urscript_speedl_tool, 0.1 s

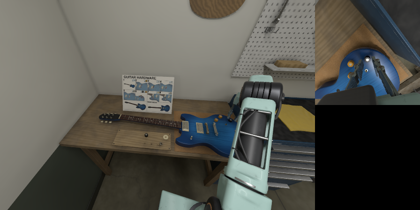R 535 591 530, 0 100 0, 83 0 -55, 32. Base. Head 15 42. Camera 688, 0 67 74, 100 0 0

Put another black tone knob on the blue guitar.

speedl(in_tool([-0.002, -0.004, -0.056, 0.00, 0.00, 0.00]), a=5)
rq_move(195)
set_base([0.000, 0.000, 0.00])
set_head([0.00, 0.00])
